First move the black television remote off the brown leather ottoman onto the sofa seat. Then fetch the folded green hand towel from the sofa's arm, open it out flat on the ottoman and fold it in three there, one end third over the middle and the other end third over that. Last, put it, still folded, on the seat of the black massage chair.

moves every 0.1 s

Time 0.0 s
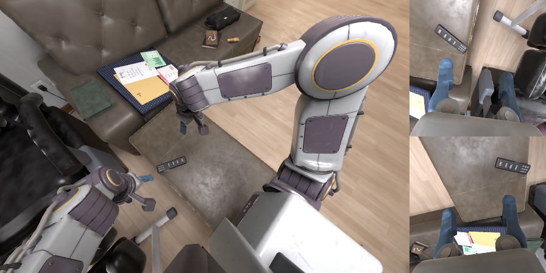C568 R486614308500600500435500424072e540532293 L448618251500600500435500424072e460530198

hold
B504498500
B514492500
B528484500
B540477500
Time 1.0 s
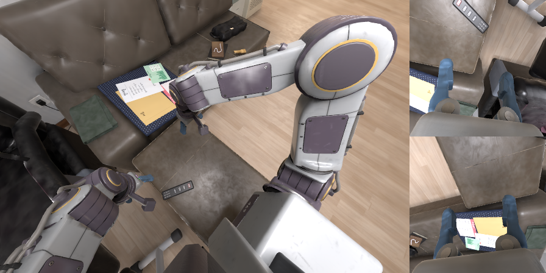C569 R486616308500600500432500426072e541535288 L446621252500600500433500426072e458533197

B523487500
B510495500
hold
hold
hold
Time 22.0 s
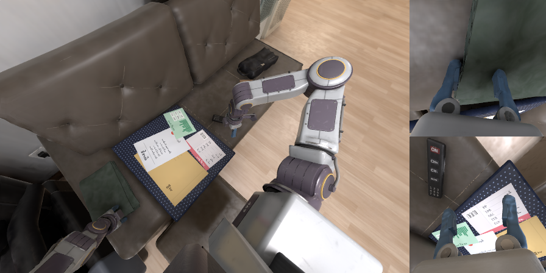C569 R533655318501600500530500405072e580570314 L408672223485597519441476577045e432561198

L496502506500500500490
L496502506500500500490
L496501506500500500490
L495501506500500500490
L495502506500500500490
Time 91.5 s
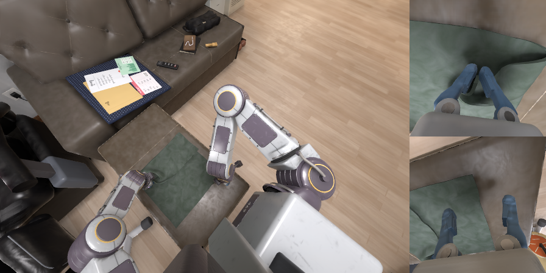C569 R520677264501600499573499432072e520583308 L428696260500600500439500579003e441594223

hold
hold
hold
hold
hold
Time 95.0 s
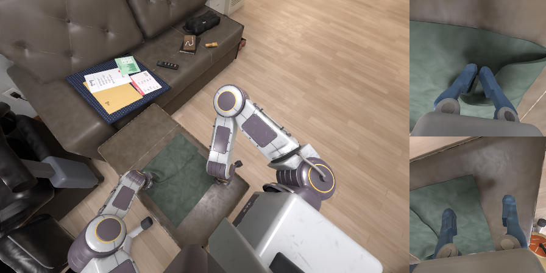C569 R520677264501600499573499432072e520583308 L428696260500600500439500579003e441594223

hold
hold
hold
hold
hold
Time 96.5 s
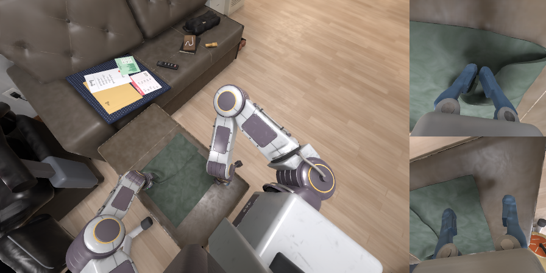C569 R520677264501600499573499432072e520583308 L428696260499600500439500579003e441594223

L504488480
L505488475
L506492472
L507498472
L507503472
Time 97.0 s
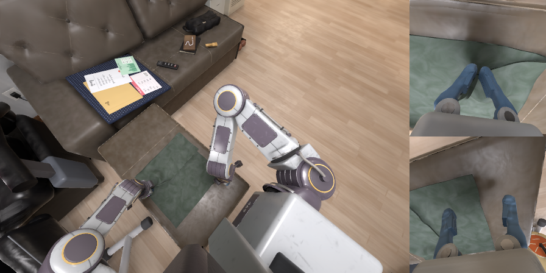C569 R520677264501600499573499432072e520583308 L430692250499600500439499579003e435587217

L507506472
L506506475
L505506478
L504504485
hold
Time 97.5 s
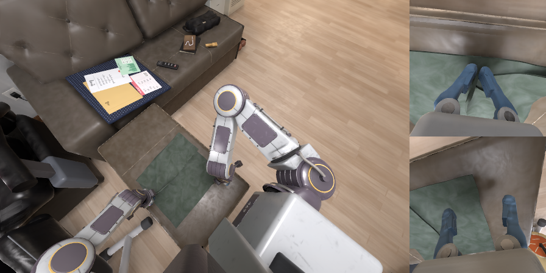C569 R520677264501600499573499432072e520583308 L432695241499600500439500579003e432586213

hold
hold
hold
L500500500500501499514
hold
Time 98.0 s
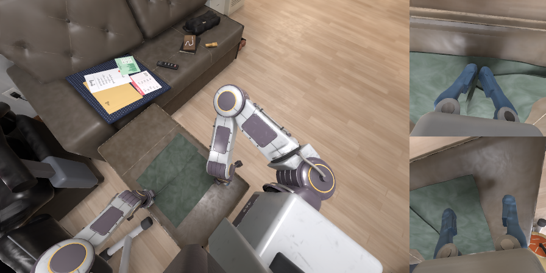C569 R520677264501600499573499432072e520583308 L433695241500600500439500579003e431586213

hold
L500500499500500500500
hold
hold
L500500500500500500505
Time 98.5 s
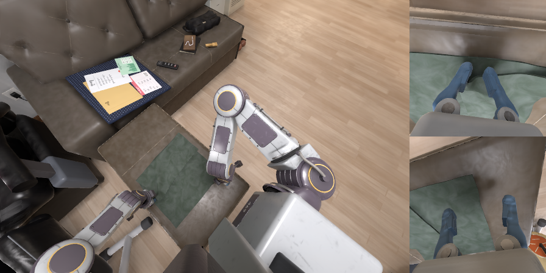C569 R520677264501600499573499432072e520583308 L433695240500600500439500580017e431586213

L503500497
L507500492500500500508
L511498486
L514495482
L515485481
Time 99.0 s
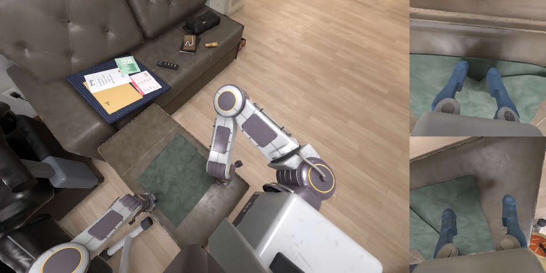C569 R520677264501600499573499432072e520583308 L436694236500600500439500580030e431584212

L516473482500500500513e494474486
L524467479500498500500e495471485
L536467474500495500523e497473487
L548473467499492500500e500480493
L556478464499490500517
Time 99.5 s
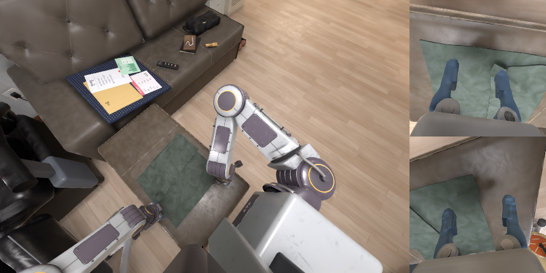C569 R520677264501600499573499432072e520583308 L448682226500600500435499576058e429575207

L556482464499490499500
L553485466500491499511
L543488471500493499500
L533491478500495499500
L520495486
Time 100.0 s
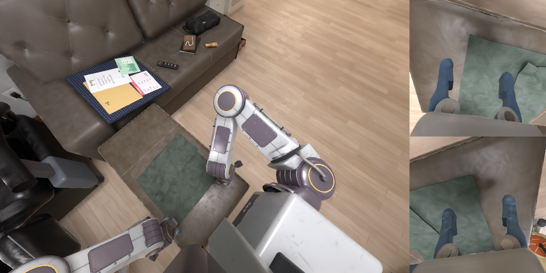C569 R520677264501600499573498432072e520583308 L466677214500600500427500569072e432573211

L510497493499498500500
hold
hold
L501500500
hold
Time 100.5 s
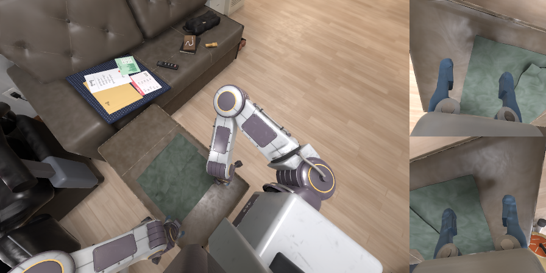C569 R520677264501600499573499432072e520583308 L468677213500600500426500568072e433573212

hold
R496505498 L503506504
R491512495 L507512507
R483522490501500501500 L512522513501501500500
R478530487 L516530517
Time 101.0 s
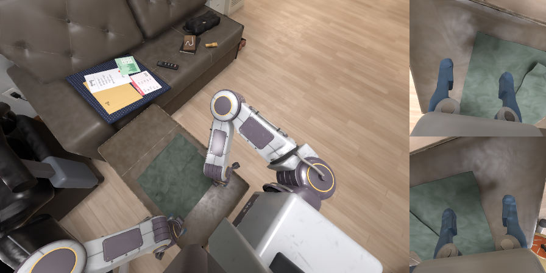C569 R518680263501600499573499432072e518586306 L470680215500600500426500568072e434576215

R476535487501500502500 L517536517
R479537488 L515538515
R487535493 L511536510e511536511
R493532496 L506532505e506532504
R497526499 L502526502e502525500
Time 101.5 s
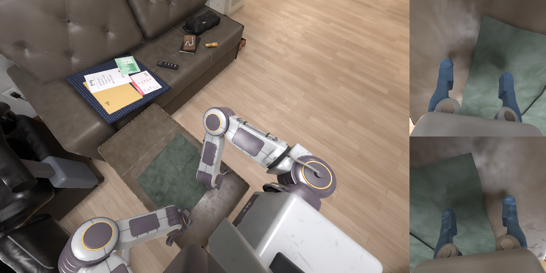C569 R510695259500600500573500432072e513597300 L475695220500600500427500568072e440591222

R499519500 L500519500e501519498
R500512500 L499512500
hold
hold
hold
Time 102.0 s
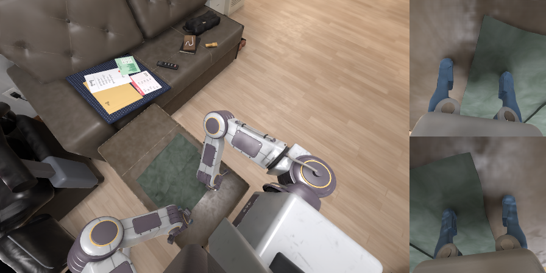C569 R510699259499600500573501432072e513601299 L475699220500600501427499568072e440595222

R500501500500500500490 L500501500500500500490
R498500502 L499500501
R497500503500500500479 L497500503500500500479
R495500505 L495499504
R495500505500500500474 L495500505499500500480
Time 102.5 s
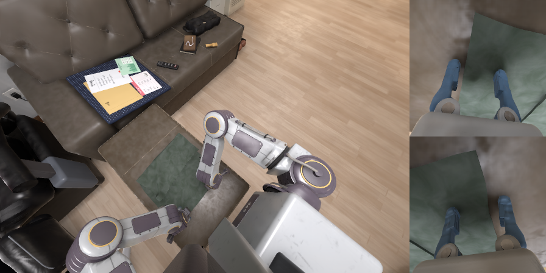C569 R509699260499600501573502432056e513601299 L473699221499600501427498568048e440595222

R495500505 L495500505
R495500504499500499479 L495500505499500499490
R495501505 L494501505500500499490
R494501506499500499490 L494502506500500499490
R494502506500500500490 L494502505500500500490
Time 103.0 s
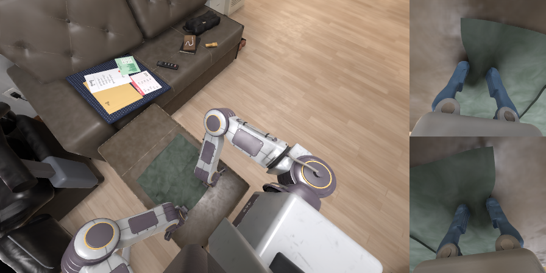C569 R507698262499600501573501432023e513599300 L471698224499600501427499568025e439593221

R494502506500500500490 L494502506500500500490
R495502506500500500490 L494502506500500500490
R495502505500500499492 L495502505499500500491
R496502505500500499494 L495502504500500500494
R496501504 L497502503
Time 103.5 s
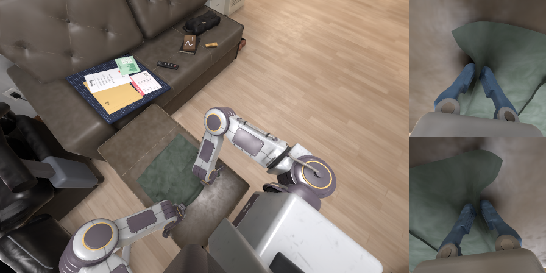C569 R504699264499600501573501432005e513598301 L469699226499600501427499568005e439593221

hold
hold
R499502501
hold
L499501501
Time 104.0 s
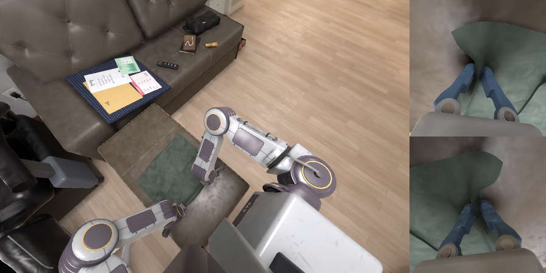C569 R504699265500600501573501432005e513598301 L469699226499600501427499568005e438592221

hold
hold
R498496503 L497495503
R495489505 L494489505
R491479509500501500490 L491479509
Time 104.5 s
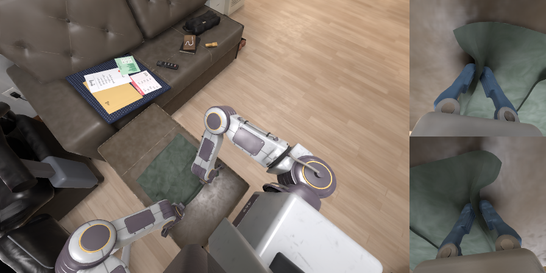C569 R503697265500600501573501432005e513597301 L468697227499600501427499568005e438591221

R488471511 L488471511
R487466512 L487466512
R488466512500500500500 L486466512
R489470510 L489470510
R492477508 L491477508
